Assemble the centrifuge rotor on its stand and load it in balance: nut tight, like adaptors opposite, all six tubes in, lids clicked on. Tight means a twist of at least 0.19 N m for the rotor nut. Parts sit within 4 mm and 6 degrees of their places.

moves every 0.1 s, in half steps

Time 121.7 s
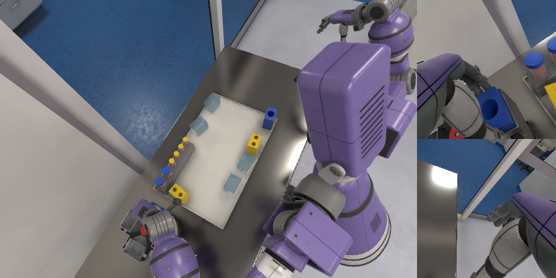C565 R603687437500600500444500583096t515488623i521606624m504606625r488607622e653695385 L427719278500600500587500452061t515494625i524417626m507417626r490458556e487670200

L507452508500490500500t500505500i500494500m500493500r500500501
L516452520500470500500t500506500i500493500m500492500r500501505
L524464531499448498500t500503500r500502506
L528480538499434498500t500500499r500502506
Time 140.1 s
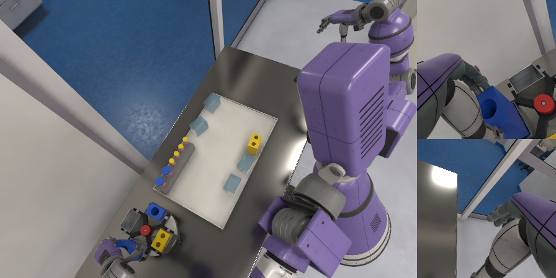C565 R603687437500600500444500583096t515488623i521606624m504606625r488607622e653695385 L410702246500600500588500452056t514491625i523419625m506419625r489457556e492674196

L501558498
L501566496
L499566498e511512495
L499550498e504512499
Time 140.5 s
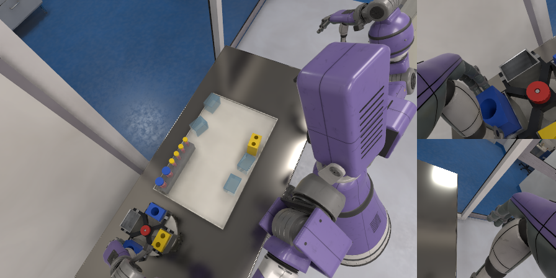C565 R603687437500600500444500583096t515488623i521606624m504606625r488607622e653695385 L410716245500600500588500452056t514490625i523419625m506419625r489457556e494676195

L499530498
L499514498
L500504500
hold
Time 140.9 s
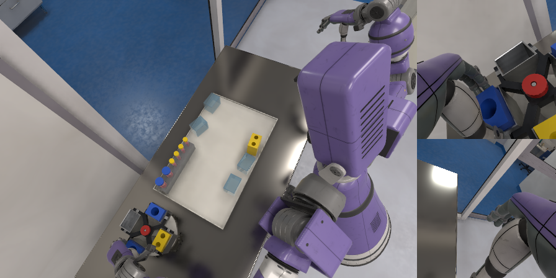C565 R603687437500600500444500583096t515488623i521606624m504606625r488607622e653695385 L410720245500600500588500452056t515490625i523419625m506419625r489457556e494677194

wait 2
Lt501476497i499512499m500511498
L500498500t500492500i500504500m500504500
Lt500501500i500499500m500499500
L501492502t500501500i500499500m500499500
L504470505t500501500i500498500m500498500
